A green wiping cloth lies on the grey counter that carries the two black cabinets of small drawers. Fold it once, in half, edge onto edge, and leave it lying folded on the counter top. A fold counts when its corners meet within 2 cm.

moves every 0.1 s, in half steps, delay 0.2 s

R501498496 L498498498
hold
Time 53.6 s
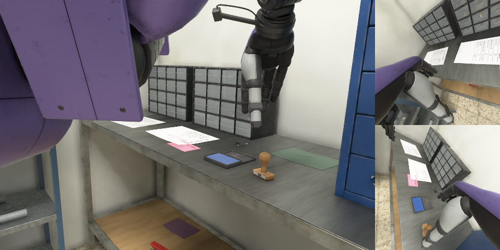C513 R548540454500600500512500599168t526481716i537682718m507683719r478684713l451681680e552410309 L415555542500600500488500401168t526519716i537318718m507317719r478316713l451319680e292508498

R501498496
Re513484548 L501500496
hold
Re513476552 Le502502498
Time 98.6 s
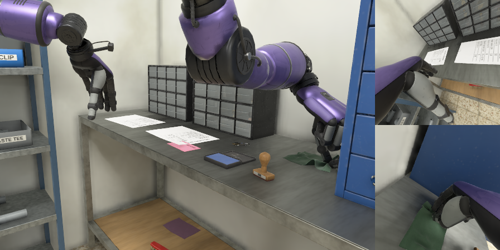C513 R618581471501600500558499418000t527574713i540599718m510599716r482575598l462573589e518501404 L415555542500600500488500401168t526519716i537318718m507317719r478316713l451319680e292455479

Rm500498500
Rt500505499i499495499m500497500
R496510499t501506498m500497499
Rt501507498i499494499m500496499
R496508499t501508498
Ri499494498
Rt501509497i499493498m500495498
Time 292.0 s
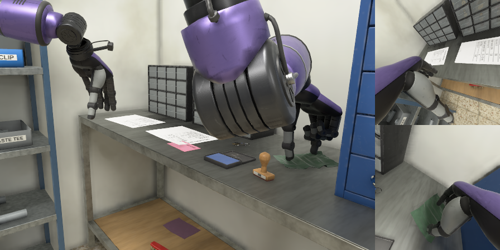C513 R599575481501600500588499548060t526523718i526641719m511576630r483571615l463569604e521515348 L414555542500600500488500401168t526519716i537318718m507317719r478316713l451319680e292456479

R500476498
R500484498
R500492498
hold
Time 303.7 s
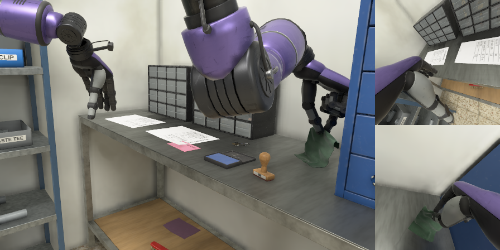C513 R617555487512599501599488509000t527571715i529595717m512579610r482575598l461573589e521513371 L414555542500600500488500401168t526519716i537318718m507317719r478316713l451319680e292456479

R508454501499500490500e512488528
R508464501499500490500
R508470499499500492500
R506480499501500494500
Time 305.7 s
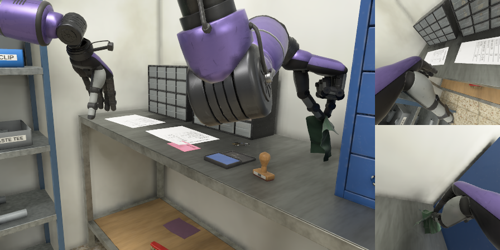C513 R614546487530595503595470509000t527571715i529595717m512579610r482575598l461573589e518514366 L414555542500600500488500401168t526519716i537318718m507317719r478316713l451319680e292456479

R445518492499500496500
R444522494
R444524494
R445530492
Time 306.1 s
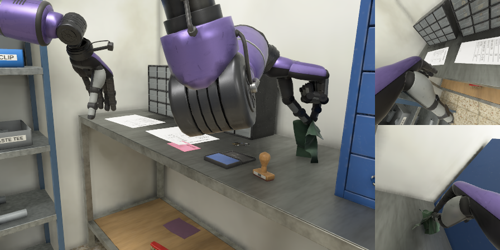C513 R602549486535594504593465509000t527571715i529595717m512579610r482575598l461573589e511518361 L414555542500600500488500401168t526519716i537318718m507317719r478316713l451319680e292456480

R447532492e476504515
R450534493e492500511
R454538494e517496508
R461540492499500504500e516496512
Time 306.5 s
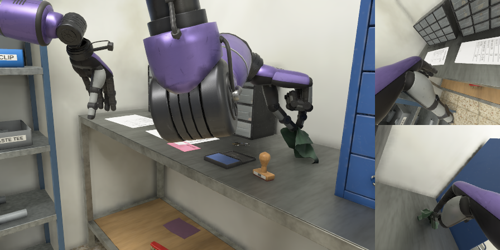C513 R591556485535594504593465508000t527571715i529595717m512579610r482575598l461573589e504520358 L414555542500600500488500401168t526519716i537318718m507317719r478316713l451319680e292456479

R467538493499500506500
R471532494499500510500
R474528496498500512500
R480524497498498512500
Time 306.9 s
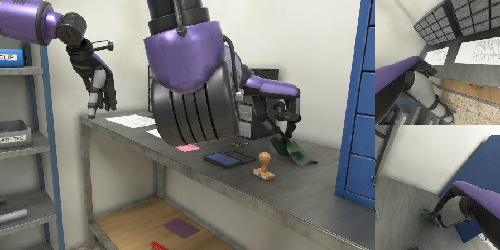C513 R582564484534594504594466508000t527571715i529595717m512579610r482575598l461573589e504520354 L415555542500600500488500401168t526519716i537318718m507317719r478316713l451319680e292456479

R486520496499498510500
R493510495499500508500
hold
hold
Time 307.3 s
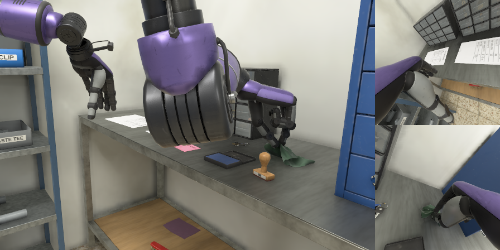C513 R578570483526596503596474509000t527571715i529595717m512579610r482575598l461573589e501521354 L415555542500600500488500401168t526519716i537318718m507317719r478316713l451319680e292456479

hold
hold
R506490499501502506500
R516480498502506514500
R528466500502508527500
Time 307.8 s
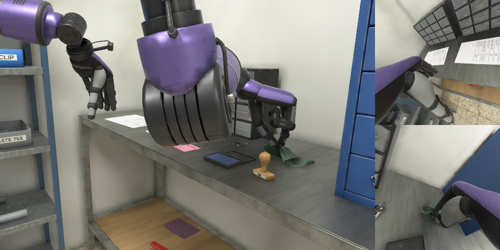C513 R578569483525597502596475509000t527571715i529595717m512579610r482575598l461573589e501521355 L414555542500600500488500401168t526519716i537318718m507317719r478316713l451319680e292456479

R536460503501510533500e531482583
R540458506501512536500e537476594
R541460508503512537500e538474600
R541462510503512535500e540470601
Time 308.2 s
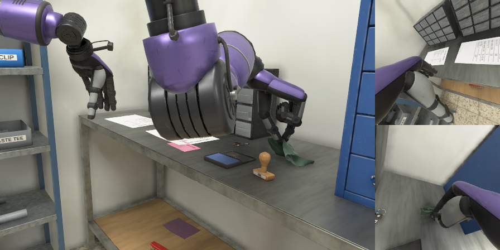C513 R582564484510599503599490503000t527571715i529595717m512579610r482575598l461573589e504519362 L414554542500600500488500401168t526519716i537318718m507317719r478316713l451319680e292456479

R541464510501512533500
R543466510501512533500
R543468510501512535500
R543470512501512533500
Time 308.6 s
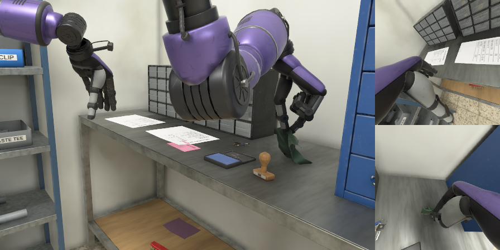C513 R589556487479598506598521494000t527571715i529595717m512579610r482575598l461573589e514513381 L414555542500600500488500401168t526519716i537318718m507317719r478316713l451319680e292456479

R543468512502512531500
R540470514502512531500
R541470512502510531500
R533472511502510527500
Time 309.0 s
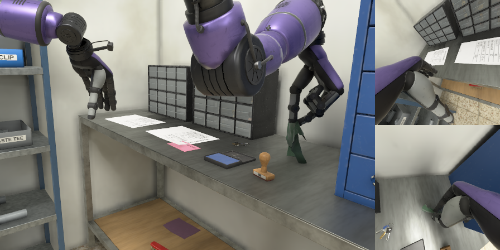C513 R597550490454588511587547486000t527571715i529595717m512579610r482575598l461573589e525502397 L414555542500600500488500401168t526519716i537318718m507317719r478316713l451319680e291456479

R525474506503510521500
R514480502502508512500
R506482499501504506500
R502490498500502500500
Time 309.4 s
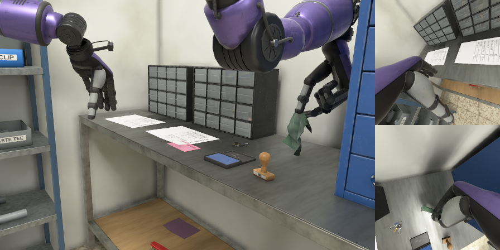C513 R602544493438577515574564482000t527571715i529595717m512579610r482575598l461573589e533493405 L415555542500600500488500401168t526519716i537318718m507317719r478316713l451319680e292456479

hold
hold
hold
hold
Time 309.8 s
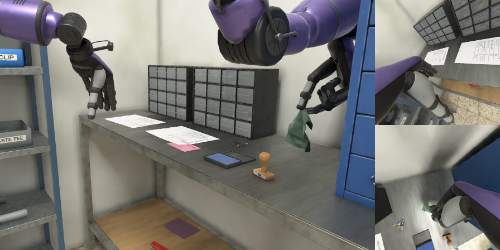C513 R603542494435574517572567481000t527571715i529595717m512579610r482575598l461573589e535491407 L414555542500600500488500401168t526519716i537318718m507317719r478316713l451319680e292456480

hold
hold
hold
R484496496499498494500
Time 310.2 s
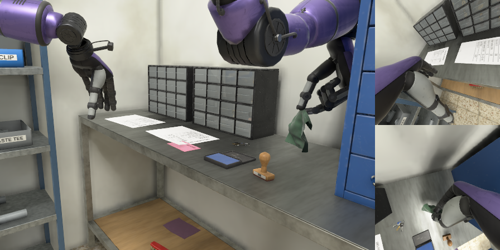C513 R603542494436575517572566481000t527571715i529595717m512579610r482575598l461573589e535491407 L414555542500600500488500401168t526519716i537318718m507317719r478316713l451319680e292456480

R470494496498496486500
R450492495495494475500
R436492493494492469500
R428494494493492467500
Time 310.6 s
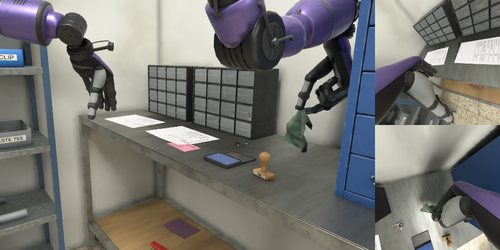C513 R601542493440578516576562481000t527571715i529595717m512579610r482575598l461573589e532494405 L415555542500600500488500401168t526519716i537318718m507317719r478316713l451319680e292456480

R430498496492492469500
R432502498492490473500
R432504498491490475500e468518483
R440504498493490477500
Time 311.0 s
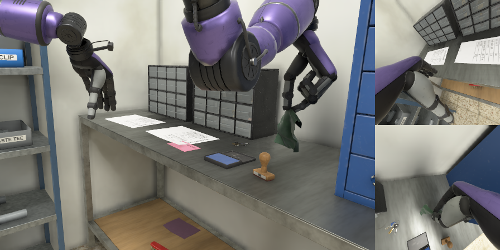C513 R587541492466593509592535483000t527571715i529595717m512579610r482575598l461573589e516508394 L414555542500600500488500401168t526519716i537318718m507317719r478316713l451319680e292456480

R448504497495492481500
R462506499496494487500
R476508501497496492500
R496514499499498494500
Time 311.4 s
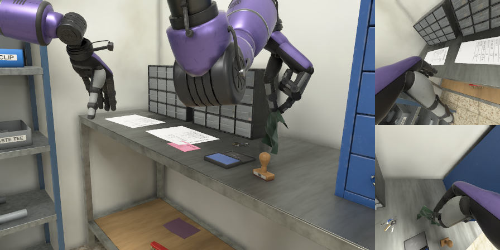C513 R577542491483599503598517487000t527571715i529595717m512579610r482575598l461573589e511511387 L414555542500600500488500401168t526519716i537318718m507317719r478316713l451319680e292456480

R513520496499498492500
R529522492499498490500
R540524491500500488500
R546528490500500486500
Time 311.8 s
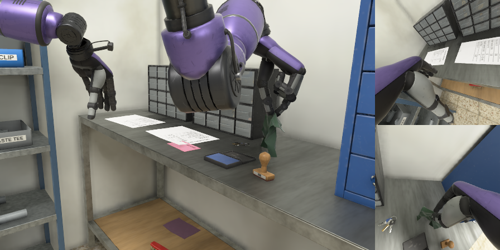C513 R576545492492600501599508488000t527571715i529595717m512579610r482575598l461573589e510513384 L414555542500600500488500401168t526519716i537318718m507317719r478316713l451319680e292456479

R548534491498500484500
R548538491499500480500
R548542491501500480500e517496496
R548546491501500480500e517496494
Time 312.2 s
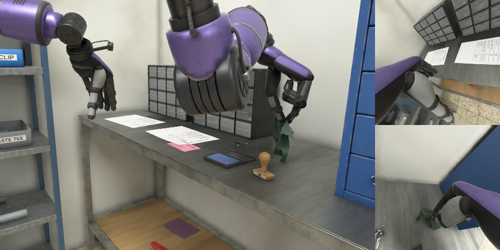C513 R588552490503600499599497488000t527571715i529595717m512579610r482575598l461573589e513513379 L414555542500600500488500401168t526519716i537318718m507317719r478316713l451319680e292456479

R548548491501500480500
R544550492503500482500
R542550492502500486500
R538544491
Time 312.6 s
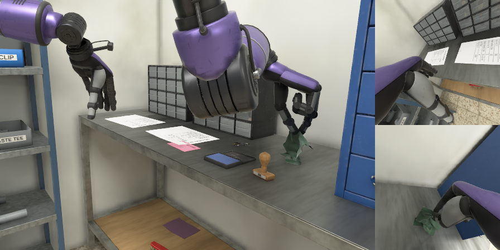C513 R599562489516599497598484488000t527571715i529595717m512579610r482575598l461573589e516513375 L415554542500600500488500401168t526519716i537318718m507317719r478316713l451319680e292456479

R534538491
R529530492504498501500
R523526493505498507500
R515520494504500513500
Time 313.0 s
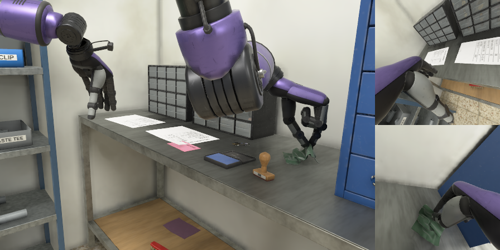C513 R606571488520598496597480488000t527571715i529595717m512579610r482575598l461573589e517513375 L414555542500600500488500401168t526519716i537318718m507317719r478316713l451319680e292456479

R507518495505500519500
R500514498505500521500
R498512498503500519500
R498508498502500512500
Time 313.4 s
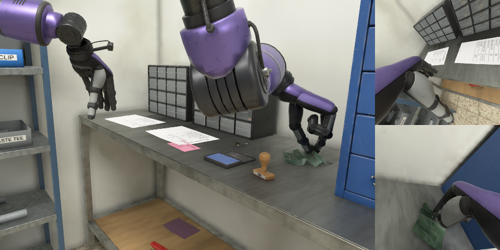C513 R609577487508600499599492488000t527571715i529595717m512579610r482575598l461573589e520512376 L414555542500600500488500401168t526519716i537318718m507317719r478316713l451319680e292456479

R496506497501500506500
hold
hold
R499498496500500500500
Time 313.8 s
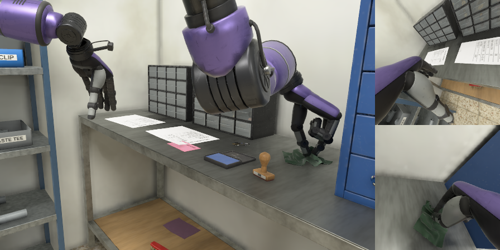C513 R608579488499600500599501488000t527571715i529595717m512579610r482575598l461573589e520511377 L414555542500600500488500401168t526519716i537318718m507317719r478316713l451319680e292456479

hold
R500500498
hold
hold
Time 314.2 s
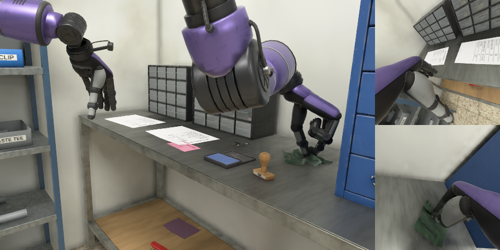C513 R608579487499600500599501488000t527571715i529595717m512579610r482575598l461573589e520511377 L414555542500600500488500401168t526519716i537318718m507317719r478316713l451319680e292456479

hold
Rt501511497i502490497
Rt501508498i501493498
Rt501507498i501494498
Rt500500499i500499500m500499503r500497504l501499503
R501494496t499490501i498508501m499498513r500496511l502496510
R501492496t499485502i498513502r500498510l501497509
